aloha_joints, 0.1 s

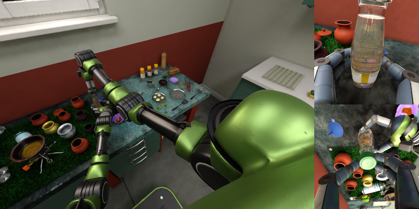R joints -11 66 48 5 -73 -169, 822 -41 203, -3 20 -98, -100 -8 2, 27, tips 0 -21 144, 12 24 146, -12 22 146. L joints -26 31 64 0 -16 100, 820 -41 68, 94 25 -25, 26 -97 0, 46, tips 0 31 144, 12 -32 146, -12 -33 146. Torso joints 516. Camera 100 -47 701, 55 -40 -74, -58 -81 0
[-0.454, 0.533, 1.121, -0.001, -0.274, 1.737, 0.37, 0.000, 0.031, 0.144, 0.012, -0.032, 0.146, -0.012, -0.033, 0.146, -0.190, 1.157, 0.830, 0.087, -1.281, -2.945, 0.21, 0.000, -0.021, 0.144, 0.012, 0.024, 0.146, -0.012, 0.022, 0.146, 0.516]

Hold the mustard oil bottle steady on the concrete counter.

[-0.454, 0.533, 1.119, 0.000, -0.273, 1.739, 0.25, 0.000, 0.006, 0.137, 0.012, -0.011, 0.141, -0.012, -0.011, 0.141, -0.195, 1.158, 0.805, 0.077, -1.269, -2.946, 0.10, 0.000, 0.003, 0.133, 0.012, 0.002, 0.138, -0.012, 0.001, 0.138, 0.516]
